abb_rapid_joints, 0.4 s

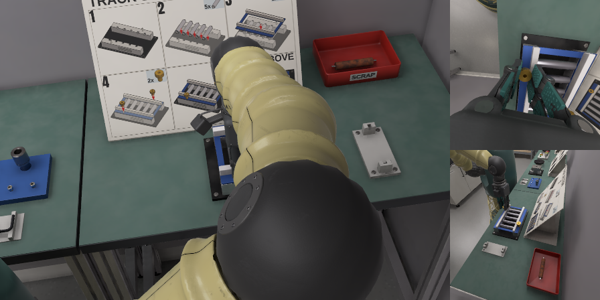R joints 145 22 47 114 134 62 102, 619 -28 932, 2 1 -100, 67 74 2, 22. Torso joints 430. Camera 219 -543 1700, 38 55 -74, 77 -63 -7
MoveAbsJ [144.6,22.5,46.7,113.9,133.7,61.7,102.5], vmax, fine, tool0;
g_MoveTo 21.9;
Set_torso [429.5];

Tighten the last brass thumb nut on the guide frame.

MoveAbsJ [149.5,17.6,40.1,113.9,141.0,56.5,130.3], vmax, fine, tool0;
g_MoveTo 0.1;
